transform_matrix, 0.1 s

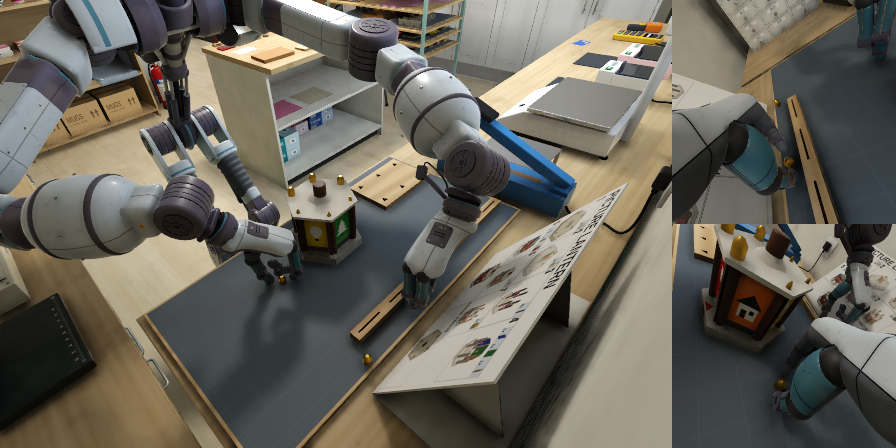R 694 -196 32, 2 2 -100, 63 77 3, 16, tips 22 33 153, 23 84 155, 9 54 93. L 937 -40 40, 0 -3 -100, -15 99 -3, 16, tips 22 -33 153, 23 -84 155, 9 -54 93. Base. Camera 1161 -437 610, -57 49 -66, 70 71 -7
right matrix: -0.774 0.633 0.020 0.694 0.634 0.773 0.023 -0.196 0.000 0.031 -1.000 0.032; gripper: 0.016; thumb: 0.022 0.033 0.153; index: 0.023 0.084 0.155; middle: 0.009 0.054 0.093
left matrix: -0.988 -0.154 0.004 0.937 -0.154 0.988 -0.026 -0.040 0.000 -0.026 -1.000 0.040; gripper: 0.016; thumb: 0.022 -0.033 0.153; index: 0.023 -0.084 0.155; middle: 0.009 -0.054 0.093
base: 0.000 0.000 0.000

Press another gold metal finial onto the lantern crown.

right matrix: -0.774 0.633 0.020 0.693 0.634 0.773 0.023 -0.195 -0.001 0.031 -1.000 0.030
left matrix: -0.988 -0.154 0.003 0.937 -0.154 0.988 -0.026 -0.040 0.001 -0.026 -1.000 0.040; thumb: 0.022 -0.032 0.153
